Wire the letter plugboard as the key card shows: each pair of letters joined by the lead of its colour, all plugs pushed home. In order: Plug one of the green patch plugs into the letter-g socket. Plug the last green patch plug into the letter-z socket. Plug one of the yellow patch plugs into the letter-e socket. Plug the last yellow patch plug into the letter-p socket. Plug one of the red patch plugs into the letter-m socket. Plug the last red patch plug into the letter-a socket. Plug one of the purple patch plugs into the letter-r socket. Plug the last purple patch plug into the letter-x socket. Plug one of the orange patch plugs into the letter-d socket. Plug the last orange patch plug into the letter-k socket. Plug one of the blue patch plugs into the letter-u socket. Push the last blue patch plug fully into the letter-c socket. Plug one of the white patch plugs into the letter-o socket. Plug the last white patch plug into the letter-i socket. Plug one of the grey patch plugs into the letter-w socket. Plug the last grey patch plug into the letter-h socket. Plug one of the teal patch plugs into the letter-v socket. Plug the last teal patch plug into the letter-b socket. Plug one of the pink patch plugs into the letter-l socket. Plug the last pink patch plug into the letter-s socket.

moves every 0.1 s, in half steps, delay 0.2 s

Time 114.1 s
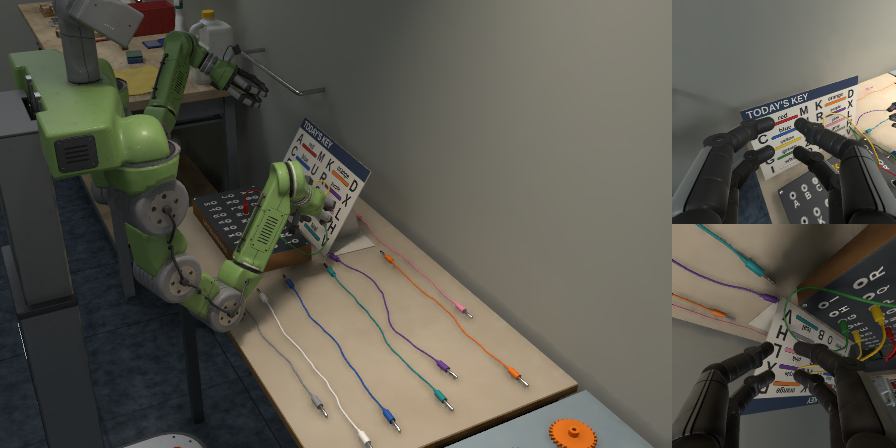C529 R492718660525569568406500535021t518482647i518519646m482518647r482481646e439730577 L450675754583555498498499400021t518519647i518482647m482482646r482519646e382683691

hold
hold
hold
hold
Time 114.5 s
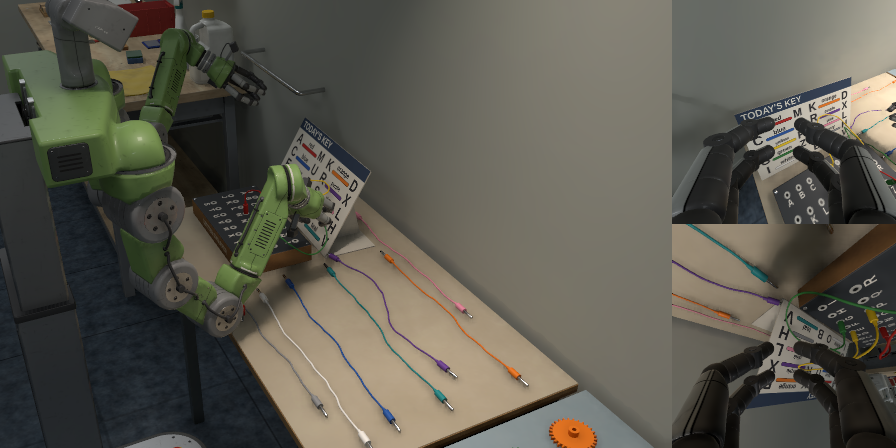C529 R492717657525568569406499534021t518482647i518519646m482518647r482481646e439730577 L449673751583555499498500400021t518519647i518482647m482482646r482519646e382683691

hold
hold
R520500496498506501500 L515498483
R543506503494514502500 L536502474
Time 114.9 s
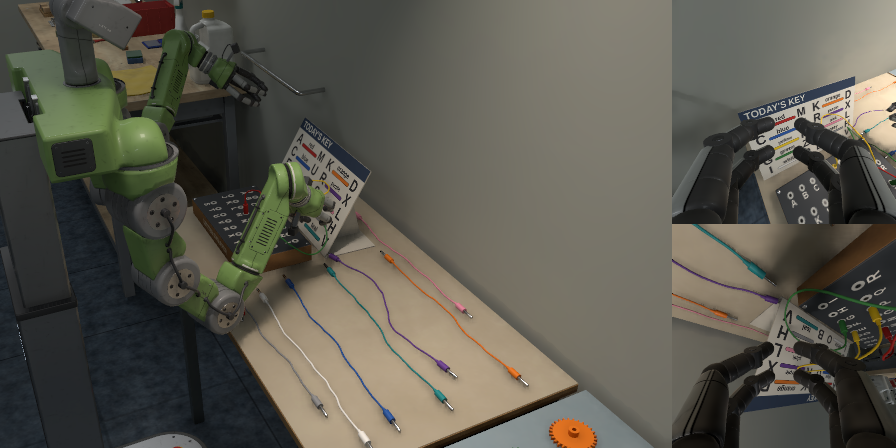C529 R492717658525568569406500535021t518482647i518519646m482518647r482481646e439730577 L449674752583555499498500400021t518519647i518482647m482482646r482519646e382683691

R564510505491526505500 L556504459499502504500
R576514501489536506500 L568506445501504508500
R573512498487544506500 L577504432501504510500
R564508496484550509500 L578506423501506510500
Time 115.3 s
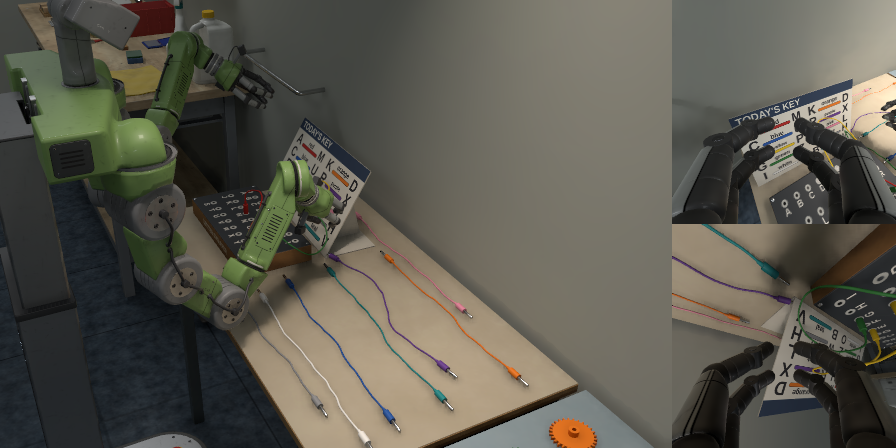C529 R502719659532573561412499547021t518482647i518519646m482518647r482481646e444727582 L458675746582557498498500400021t518519647i518482647m482482646r482519646e388684687

R549506497485552513500 L575510419502510512500
R537504499486552515500 L571514419500512515500e546502479
R530502501486552517500e513476527 L568516416501512516500e549506482
R525502500486552517500e526456550 L562516411503514516500e545504477
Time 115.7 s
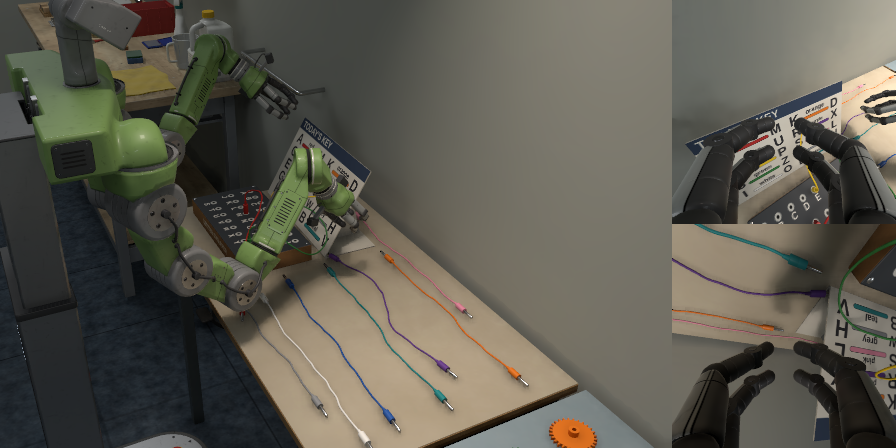C529 R516722658543582539434499575021t518482647i518519646m482518647r482481646e450719591 L475677729576564494492500400021t518519647i518482647m482482646r482519646e397685681

R520500498488552521500e517472532 L553520403502518514500e537502471
R518496498492552521500e531446545 L543522398502522512500e529502466
R514498498493550523500e521464525 L530526396502524512500e520506464
R511494496495550523500 L520526397503524510500
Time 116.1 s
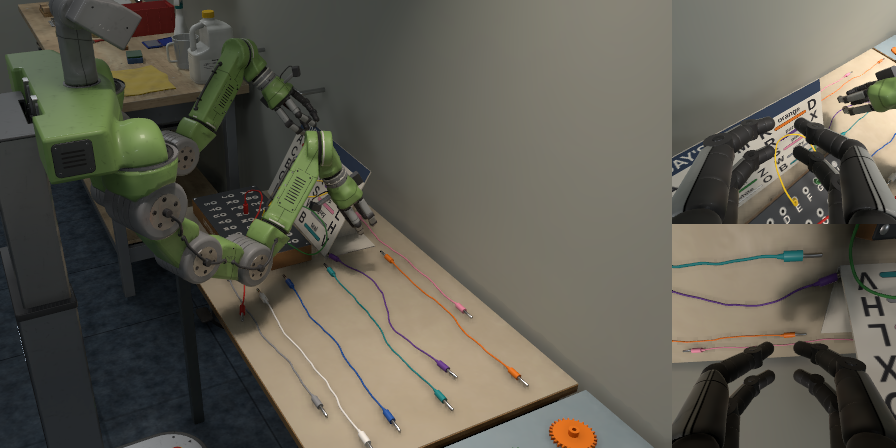C529 R521723658541590515468499595021t518482647i518519646m482518647r482481646e455710601 L488682710568572487481500402021t518519647i518482647m482482646r482519646e404686674

R510496497498550526500 L508532394502526506500e510526465
R510492497502550525500 L498532394501528504500
R506494494503550524500 L486536395499530503500
R504492492505550523500 L478538398498532501500e485540467
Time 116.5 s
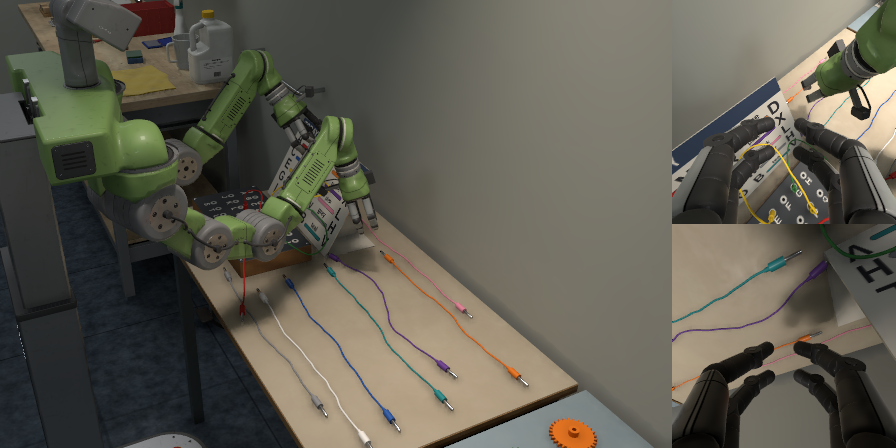C529 R524723657527596499505500600021t518482647i518519646m482518647r482481646e463697607 L491689688560577477463501407021t518519647i518482647m482482646r482519646e405691666

R503492491510550524500 L469538401497532497500e480548469
R503492491512550524500e519470494 L460540406494532495500e466544467
R501490489513550521500 L453542410494532494500e456540466
R498492488514548523500 L449544411492532494500e452542467
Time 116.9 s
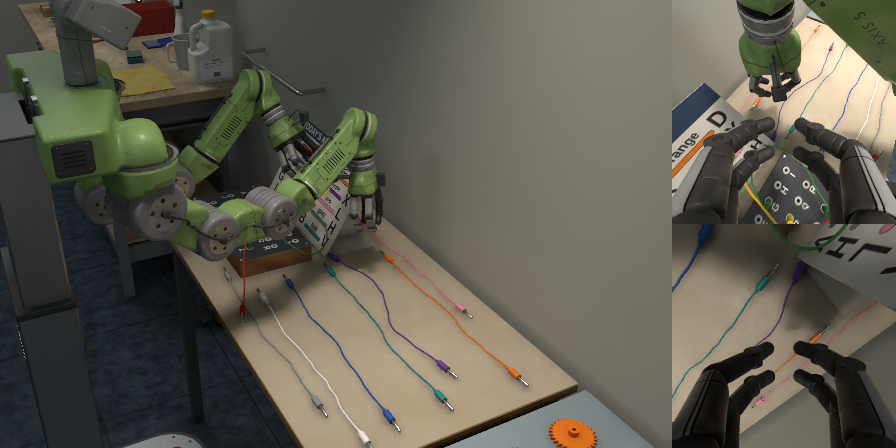C529 R524722656508600497541500591021t518482647i518519646m482518647r482481646e469686606 L486697666554576464444501417021t518519647i518482647m482482646r482519646e399700658

R498488486517548520500 L444544415489532493500
R495492485519550519500 L440548418489532493500
R493490483520550517500 L438552423487532492500
R491486480522548516500 L435554428485532492500
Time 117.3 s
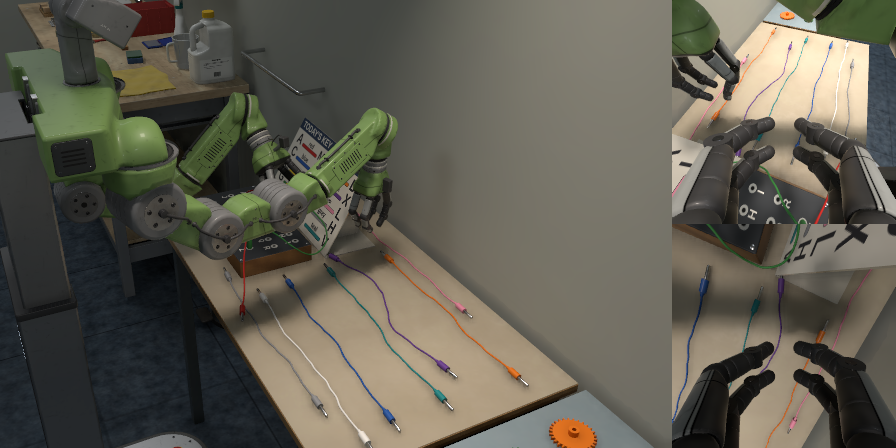C529 R524721654493599508571500570021t518482647i518519646m482518647r482481646e473683601 L475707647548571448426501432021t518519647i518482647m482482646r482519646e387709650

R489486478523548514500 L435558433485532492500
R486486477525548511500 L434562437485532492500
R481484474526546509500 L436568443483532493500
R476480470526546509500 L442574449483530493500
